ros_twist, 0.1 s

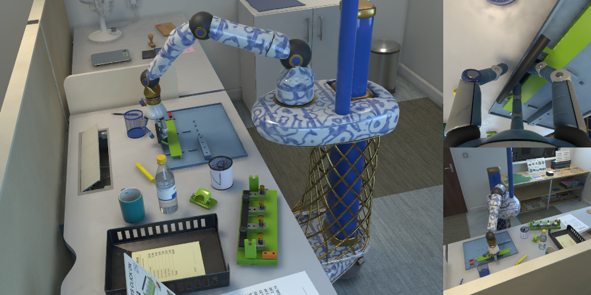R 564 -224 45, -1 0 -100, -100 1 1, 38, tips 0 -27 147, 23 13 146, -23 13 146. Base. Camera 635 1588 1106, -15 -83 -54, -97 22 -6

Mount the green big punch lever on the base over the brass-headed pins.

twist: {linear: {x: 0.000, y: 0.000, z: 0.000}, angular: {x: 0.00, y: 0.00, z: 0.00}}
gripper: {position: 0.029}
thumb: {thumb_x: 0.000, thumb_y: 0.000, thumb_z: 0.000}
index: {index_x: 0.000, index_y: 0.000, index_z: 0.000}
middle: {middle_x: 0.000, middle_y: 0.000, middle_z: 0.000}
cmd_vel: {linear: {x: 0.000, y: 0.000}, angular: {z: 0.00}}
